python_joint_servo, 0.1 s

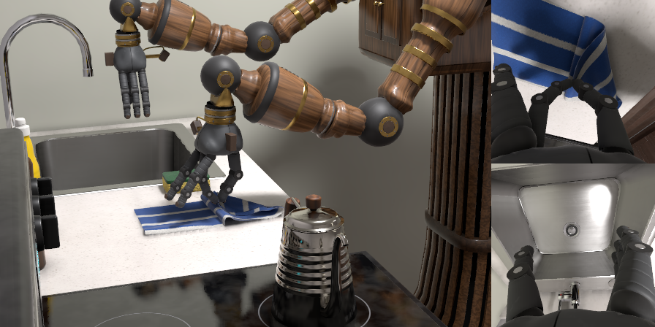R joints 52 0 61 0 -112 -90, 699 -236 130, 0 0 -100, 0 100 0, 126, tips 0 -75 145, 23 74 147, 0 74 147, -23 74 147. L joints 29 2 87 2 -112 15, 605 247 47, 6 -1 -100, -96 -26 -6, 0, tips 0 8 146, 23 -94 137, 0 -8 148, -23 -93 137. Torso joints 857. Camera 938 1718 570, -25 -92 -29, -96 27 -3
right.servo_j([0.903, 0.000, 1.059, 0.000, -1.963, -1.570])
right.gripper.move(0.126)
right.move_thumb(0.000, -0.075, 0.145)
right.move_index(0.023, 0.074, 0.147)
right.move_middle(0.000, 0.074, 0.147)
right.move_ring(-0.023, 0.074, 0.147)
left.servo_j([0.498, 0.029, 1.522, 0.035, -1.960, 0.262])
left.gripper.move(0.000)
left.move_thumb(0.000, 0.008, 0.146)
left.move_index(0.023, -0.094, 0.137)
left.move_middle(0.000, -0.008, 0.148)
left.move_ring(-0.023, -0.093, 0.137)
torso.move(0.857)

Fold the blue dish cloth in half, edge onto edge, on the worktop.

right.servo_j([0.906, -0.001, 1.052, -0.001, -1.959, -1.570])
left.servo_j([0.461, 0.018, 1.599, 0.012, -1.940, 0.258])
left.move_thumb(0.000, -0.007, 0.139)
left.move_index(0.023, -0.089, 0.140)
left.move_middle(0.000, 0.013, 0.138)
left.move_ring(-0.023, -0.086, 0.141)
